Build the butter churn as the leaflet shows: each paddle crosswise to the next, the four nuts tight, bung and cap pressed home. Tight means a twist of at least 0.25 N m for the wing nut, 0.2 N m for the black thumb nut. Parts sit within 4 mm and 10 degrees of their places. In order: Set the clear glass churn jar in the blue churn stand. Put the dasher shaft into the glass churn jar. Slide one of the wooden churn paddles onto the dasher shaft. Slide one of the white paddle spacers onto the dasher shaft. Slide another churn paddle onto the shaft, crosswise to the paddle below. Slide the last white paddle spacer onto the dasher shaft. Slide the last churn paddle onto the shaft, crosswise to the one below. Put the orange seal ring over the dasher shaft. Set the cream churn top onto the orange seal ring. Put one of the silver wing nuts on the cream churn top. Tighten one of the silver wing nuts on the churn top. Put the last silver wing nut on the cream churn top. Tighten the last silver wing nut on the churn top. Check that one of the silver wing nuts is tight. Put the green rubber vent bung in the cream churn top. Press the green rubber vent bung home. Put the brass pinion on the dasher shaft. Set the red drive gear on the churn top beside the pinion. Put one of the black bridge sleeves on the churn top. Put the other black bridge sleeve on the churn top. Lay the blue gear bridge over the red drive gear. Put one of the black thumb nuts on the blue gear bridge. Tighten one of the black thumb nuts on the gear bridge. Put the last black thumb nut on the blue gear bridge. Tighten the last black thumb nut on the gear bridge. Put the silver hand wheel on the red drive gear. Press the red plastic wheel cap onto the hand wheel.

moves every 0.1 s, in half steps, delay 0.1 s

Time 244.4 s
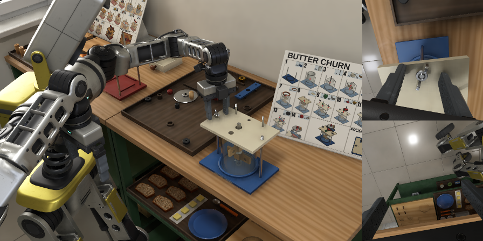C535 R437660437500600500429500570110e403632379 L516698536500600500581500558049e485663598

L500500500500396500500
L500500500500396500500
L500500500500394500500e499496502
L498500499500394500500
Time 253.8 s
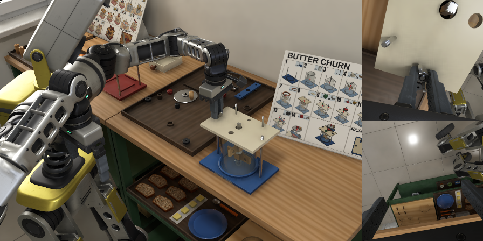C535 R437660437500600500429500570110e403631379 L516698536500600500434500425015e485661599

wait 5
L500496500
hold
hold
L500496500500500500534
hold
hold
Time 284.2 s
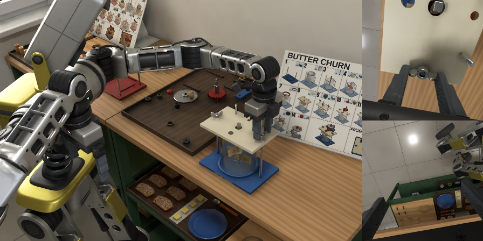C535 R437660437500600500429500570110e403632379 L547695504500600500584500554039e501653558

L500502500500592500500
L500502500500592500500
L500502500500592500500
L500502500500592500500
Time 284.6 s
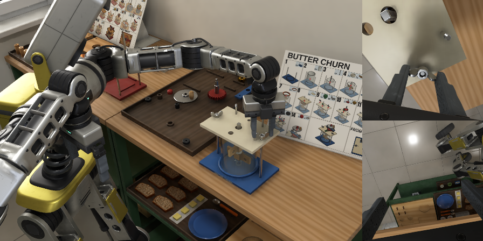C535 R437660437500600500429500570110e403632379 L547695504500600500599500486039e501653558

L500502500500592500500
L500502500500592500500
L500502500500592500500
L500502500500590500500
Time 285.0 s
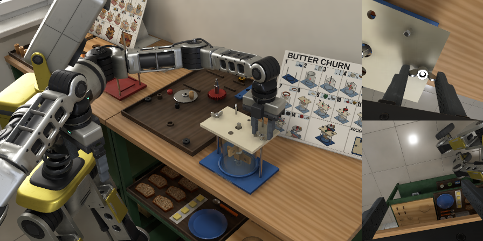C535 R437660437500600500429500570110e403632379 L547695504500600500566500425039e501654558

L500502500500590500500
L500502500501592498500
L500502500501592498500
L500502500500592500500
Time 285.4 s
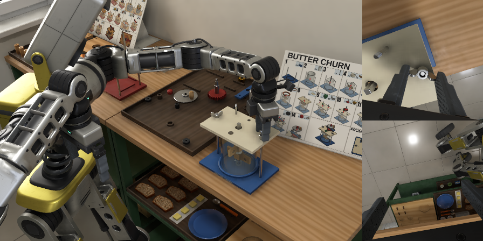C535 R437660437500600500429500570110e403632379 L547695504501600500503500400039e501654558

L500502500500590500500
L500502500500576500500
L500502500500558500500
L500502500500534500500
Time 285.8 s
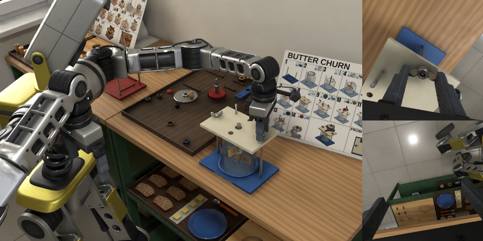C535 R437660437500600500429500570110e403632379 L547695504501600500448500415039e501654558

hold
hold
L500510500500500500514
L498518499500492500510
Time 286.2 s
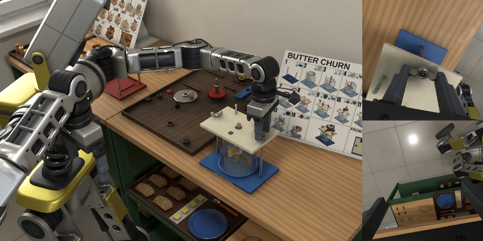C535 R437660437500600500429500570110e403632379 L547695504501600499443500418044e501654558

L498518499501456503500
L502504501500418500500
L502498501500402500500e500498500
L502500501500398500500
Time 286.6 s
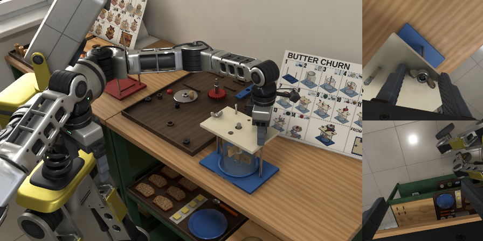C535 R437660437500600500429500570110e403632379 L547698504500600500492500400049e501656558

L503500499500398500500
L500500500500400500500
L498500499500400500500
L498500499500398500500e499500502
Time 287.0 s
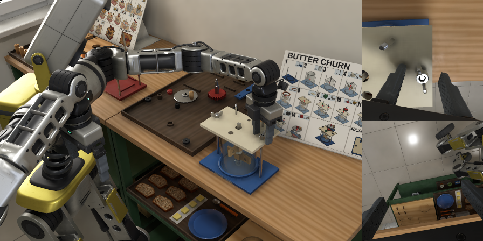C535 R437660437500600500429500570110e403632379 L547698504500600500564500423049e501657558

L500500500500398500500
L502500501500398500500
L500502500500398500500
L501500498500400500500
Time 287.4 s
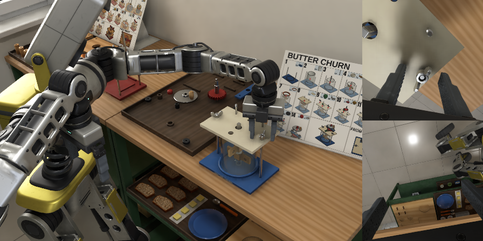C535 R437660437500600500429500570110e403632380 L547698504500600500600500491049e501657558

L501500498500400500500e499500497
L500500500498398499500
L500500500498398499500
L500500500499400502500
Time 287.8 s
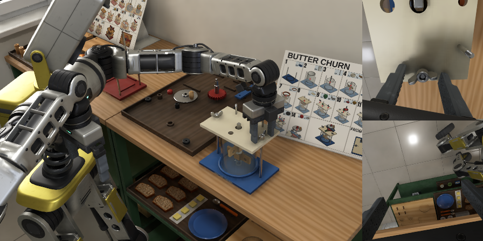C535 R437660437500600500429500570110e403631379 L547698504501600500577500563049e501658557

L500498500499400502500e501500498
L499500502500398500500
L500498500500398500500
L501500498500400500500
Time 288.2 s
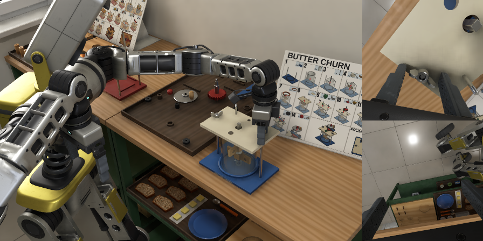C535 R437660437500600500429500570110e403632379 L547697504500600500511500599049e501659557

L500502500500400500500
L500502500500398500500e500502500
L500500500500398500500
L500498500498398499500
